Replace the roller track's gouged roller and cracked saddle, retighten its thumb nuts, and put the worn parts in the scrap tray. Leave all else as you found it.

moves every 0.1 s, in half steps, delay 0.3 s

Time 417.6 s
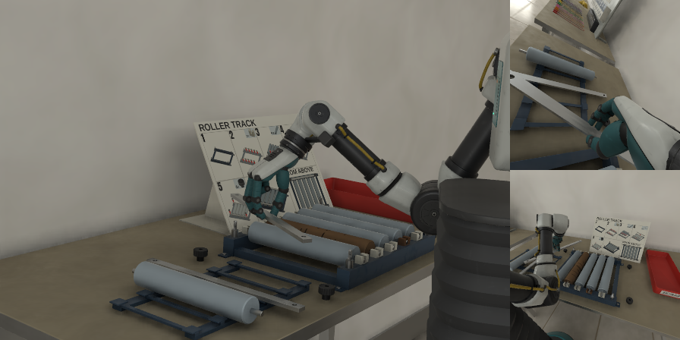C511 R512599644500600500408500460014t514532624i524561625m505561625r490543556l478542551e597589631

R481502453500472500500
R481502453500472500500
R481504453500472500500
R483506453500474500500
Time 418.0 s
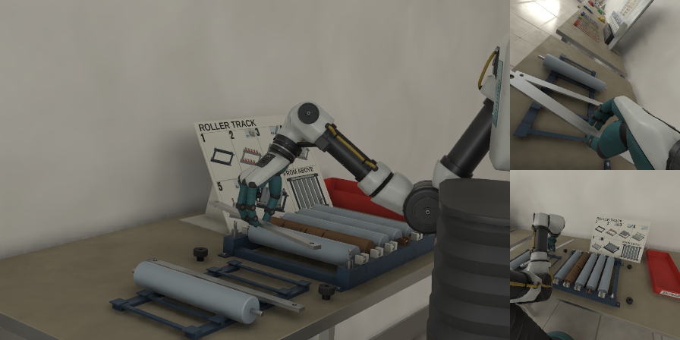C511 R508601636500600500417500444014t514532624i524561625m505561625r490543556l478542551e592587625

R484508457500474500500
R485512460500474500500
R487518466500476500500
R490526472500482500500
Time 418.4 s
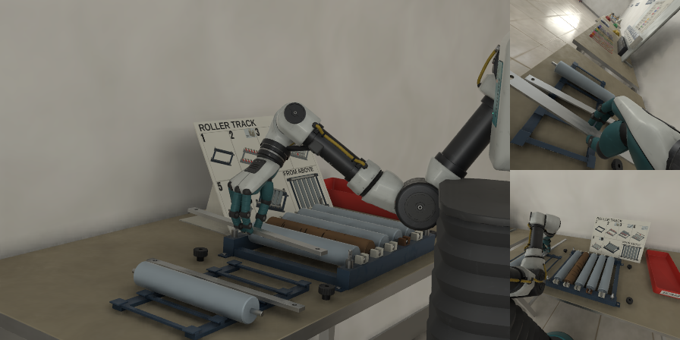C511 R504603627500600500429500430014t514532624i524561625m505561625r490543556l478542551e587584620

R492534479501490502500
R496540485
R499548490
R500550494
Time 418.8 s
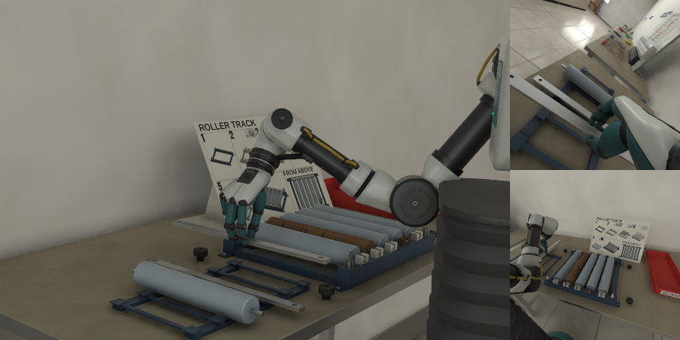C511 R501608622501600500440500420014t514532624i524561625m505561625r490543556l478542551e583582617

R501546498500500500500
R501534498
R501516498
R501504498
